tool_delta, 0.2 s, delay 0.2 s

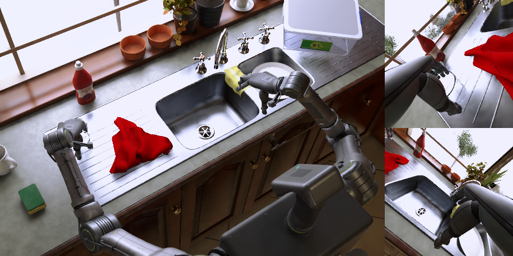R 277 1362 1138, -12 98 13, -68 -18 71, 114, tips 18 -13 147, 25 124 148, 5 125 149, -15 125 145, -33 123 122. L -367 1454 981, 1 100 10, -3 10 -99, 96, tips 18 0 148, 25 -114 150, 5 -113 149, -15 -115 145, -33 -115 127. Camera 1675, 3 81 59, 100 -4 0

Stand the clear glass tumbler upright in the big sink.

R500500500t500500500 L500500501500500500501t500502500i500501499m500501500r500501500l500500500
